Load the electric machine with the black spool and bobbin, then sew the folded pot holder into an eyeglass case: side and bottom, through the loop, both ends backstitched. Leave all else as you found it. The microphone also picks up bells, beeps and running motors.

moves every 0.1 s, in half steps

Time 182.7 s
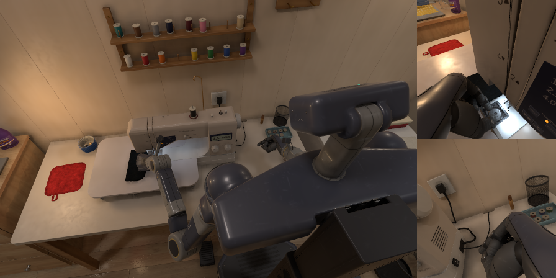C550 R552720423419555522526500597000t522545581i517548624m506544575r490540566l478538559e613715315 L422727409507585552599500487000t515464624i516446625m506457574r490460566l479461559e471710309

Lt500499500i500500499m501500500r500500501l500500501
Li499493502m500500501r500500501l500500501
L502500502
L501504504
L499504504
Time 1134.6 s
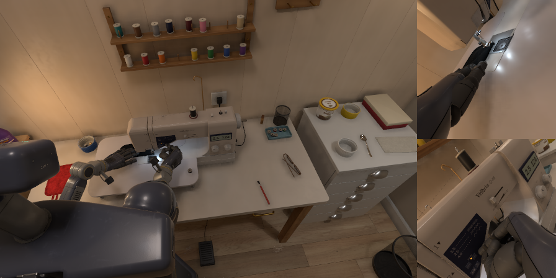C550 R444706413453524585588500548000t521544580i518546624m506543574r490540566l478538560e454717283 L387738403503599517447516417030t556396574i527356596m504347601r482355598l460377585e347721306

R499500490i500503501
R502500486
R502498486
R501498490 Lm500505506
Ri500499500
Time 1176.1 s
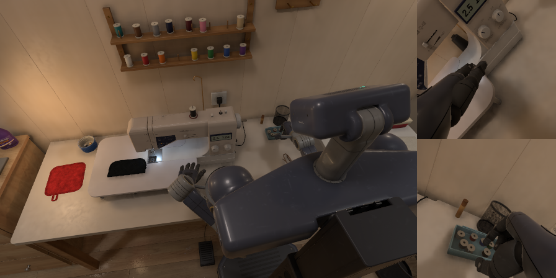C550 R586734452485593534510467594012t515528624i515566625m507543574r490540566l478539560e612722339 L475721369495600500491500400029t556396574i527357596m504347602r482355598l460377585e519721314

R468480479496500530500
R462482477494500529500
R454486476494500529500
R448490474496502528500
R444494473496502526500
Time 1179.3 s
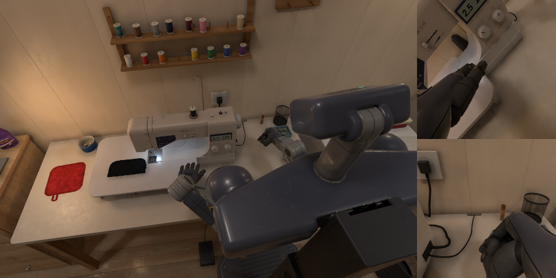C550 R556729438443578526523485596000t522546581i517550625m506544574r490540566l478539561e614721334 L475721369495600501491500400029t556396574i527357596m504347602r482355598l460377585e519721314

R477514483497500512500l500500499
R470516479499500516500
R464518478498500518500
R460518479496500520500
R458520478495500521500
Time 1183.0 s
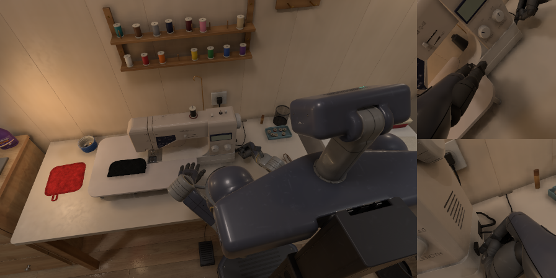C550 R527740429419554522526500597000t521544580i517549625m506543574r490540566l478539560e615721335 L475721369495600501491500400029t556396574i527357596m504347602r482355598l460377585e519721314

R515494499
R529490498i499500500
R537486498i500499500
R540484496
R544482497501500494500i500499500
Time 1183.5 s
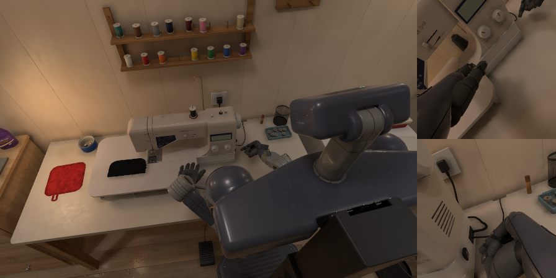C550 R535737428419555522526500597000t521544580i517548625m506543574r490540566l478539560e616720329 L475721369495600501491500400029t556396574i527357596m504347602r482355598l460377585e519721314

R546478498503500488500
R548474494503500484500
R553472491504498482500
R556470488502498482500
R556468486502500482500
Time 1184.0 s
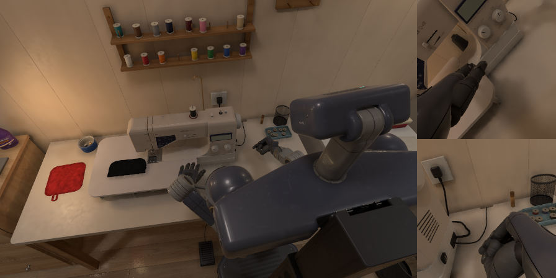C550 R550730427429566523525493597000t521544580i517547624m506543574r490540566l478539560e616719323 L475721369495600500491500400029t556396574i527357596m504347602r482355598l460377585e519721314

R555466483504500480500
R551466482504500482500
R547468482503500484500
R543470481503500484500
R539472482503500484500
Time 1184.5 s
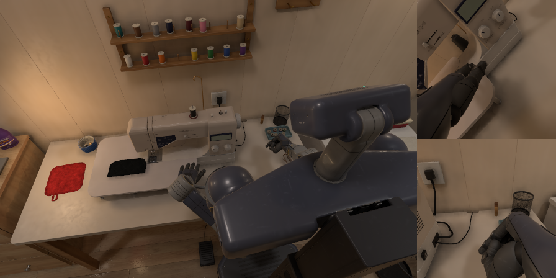C550 R564722422440576526523486596000t521544580i517547624m506543574r490540566l478539560e617717317 L475721369495600501491500400029t556396574i527357596m504347602r482355598l460377585e519721314

R534474485503500486500
R530476486500500490500
R523480487500500492500
R514488491501500494500
hold
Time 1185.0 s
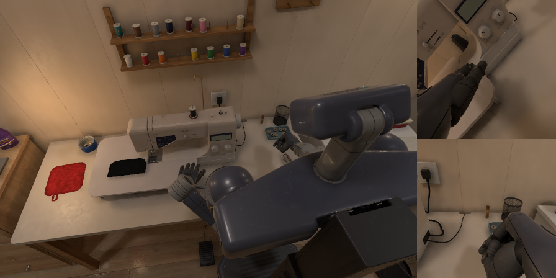C550 R570717420447580527522483596000t521544580i517547624m506543574r490540566l478539560e617716315 L475721369495600501491500400029t556396574i527357596m504347602r482355598l460377585e519721314

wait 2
Rt500501502i499504501m500500501
Rt499499516i499516504m499501510r500499505l500499501
Rt497483537i499533505m498514535r499502526l501497514
Rt495454540i501548500m498537546r498528550l499510539
Rt496449525i501540497m499557536r497556547l495544546
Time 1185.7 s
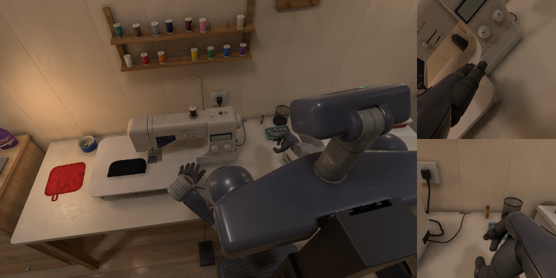C550 R570717420447580527522483596027t518527618i516579629m504557611r489543597l478536579e617716315 L475721369495600501491500400029t556396574i527357596m504347602r482355598l460377585e519721314

Ri502522497m500548515r499555526l494565525
R502498498t499484498i504510498r500534505l496548503
Rt499493498i503507498m500509499r500514499l499521495
Rr500510498l500507497
Ri501503499l500504498
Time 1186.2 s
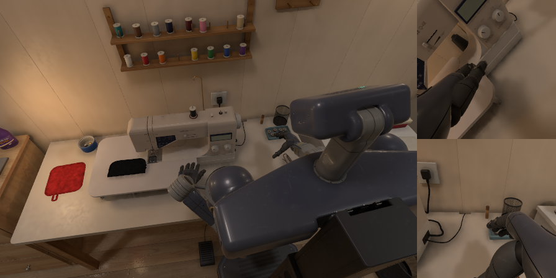C550 R570717420447580527522483596096t515488623i521605624m504606625r488604622l472601604e617716315 L475721369495600501491500400029t556396574i527357596m504347602r482355598l460377585e519721314

Rm500501500l500504498
B497500500
B486500500
B471500500
B458500500
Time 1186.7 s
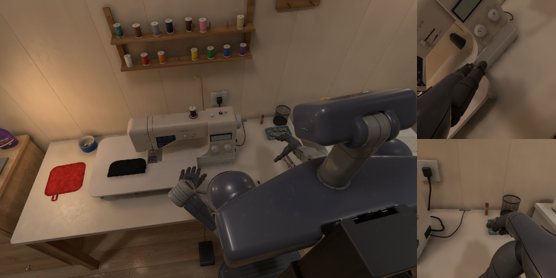C550 R572717412447580526522483596096t515488623i521604625m504606625r488607621l472604602e619716308 L476722361495600500491500400029t556396574i527357596m504347602r482355598l460377585e520721308

B449500500
B445500500
B448500500
B457500500
B469500500
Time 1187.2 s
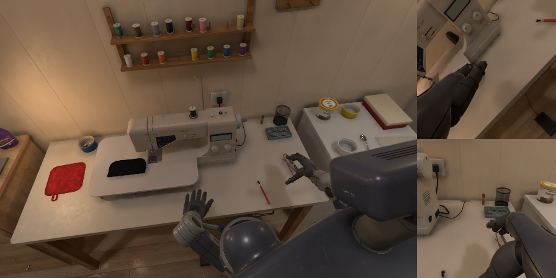C550 R579716384447580527522482596096t515488623i521604625m504606625r488607621l472604602e625716282 L483721333495600501491501400029t556396574i527357596m504347602r482355598l460377585e527721281

B484500500
hold
hold
hold
hold
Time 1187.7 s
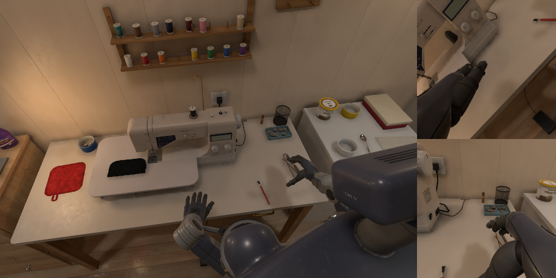C550 R579717384447580527522483596096t515488623i521604625m504606625r488607621l472604602e626716278 L483721333495600500491500400029t556396574i527357596m504347602r482355598l460377585e527721277

hold
hold
hold
hold
hold
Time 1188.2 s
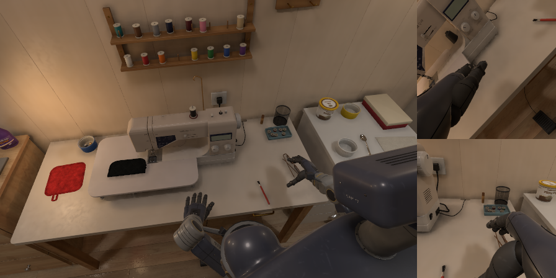C550 R579717383447580527522483596096t515488623i521604625m504606625r488607621l472604602e626716278 L483721332495600501491500400029t556396574i527357596m504347602r482355598l460377585e528721277

hold
hold
hold
hold
hold
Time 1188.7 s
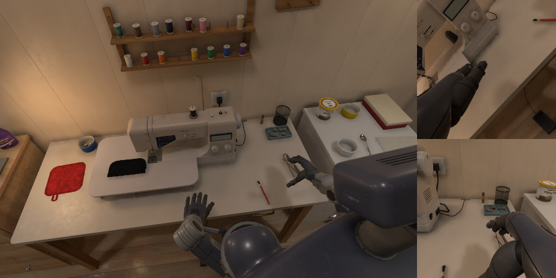C550 R579717383447580527522483596096t515488623i521604625m504606625r488607621l472604602e626716278 L483721332495600501491500400029t556396574i527357596m504347602r482355598l460377585e527721277

hold
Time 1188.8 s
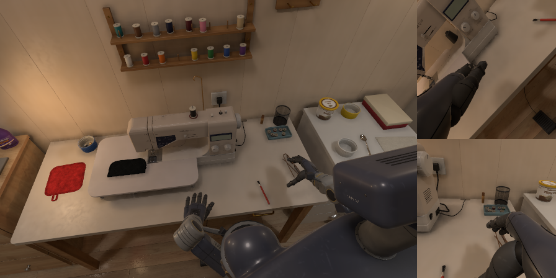C550 R579717383447580527522483596096t515488623i521604625m504606625r488607621l472604602e626716278 L483721332495600501491500400029t556396574i527357596m504347602r482355598l460377585e527721277

hold
hold
hold
hold
hold
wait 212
done
